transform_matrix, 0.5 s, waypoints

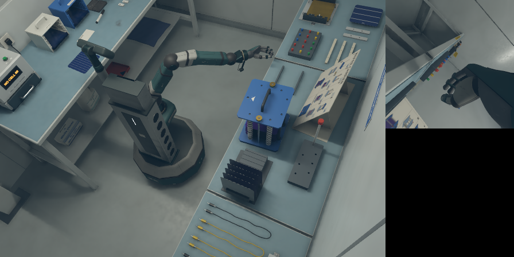R 487 -635 88, -1 -100 0, 100 -1 0, 9, tips 15 35 124, 24 59 125, 7 59 125. Base. Camera -849 -1008 1564, 41 34 -85, 42 -89 -16
matrix: 0.004 1.000 -0.010 0.487 0.004 -0.010 -1.000 -0.635 -1.000 0.004 -0.004 0.088; gripper: 0.009; thumb: 0.015 0.035 0.124; index: 0.024 0.059 0.125; middle: 0.007 0.059 0.125
base: 0.000 0.000 0.000

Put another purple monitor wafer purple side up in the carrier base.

matrix: 0.004 1.000 -0.009 0.487 0.008 -0.009 -1.000 -0.634 -1.000 0.004 -0.008 0.088; gripper: 0.010; index: 0.024 0.060 0.125
base: -0.073 0.000 0.000
